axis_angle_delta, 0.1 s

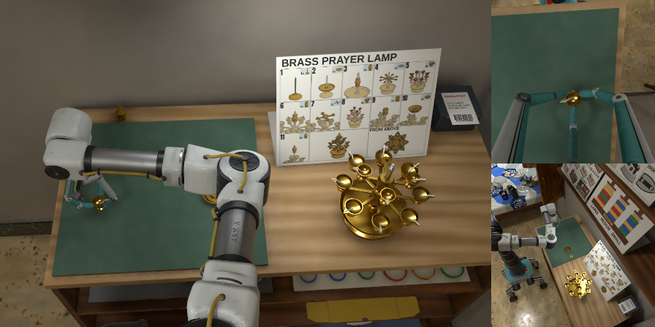R 535 65 44, 0 0 -100, 55 83 0, 27, tips 0 -20 199, 17 10 198, -17 10 199. Base. Camera -124 -221 1183, 55 -6 -83, -7 -100 3

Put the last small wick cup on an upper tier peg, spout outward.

position: 0.0 0.0 1.9; rotation: -0.68 0.71 0.19 0.1; gripper: 1.3; thumb: 0.0 0.5 -0.1; index: -0.8 -0.4 -0.2; middle: 0.6 -0.5 -0.2
base: 0.0 0.0 0.0
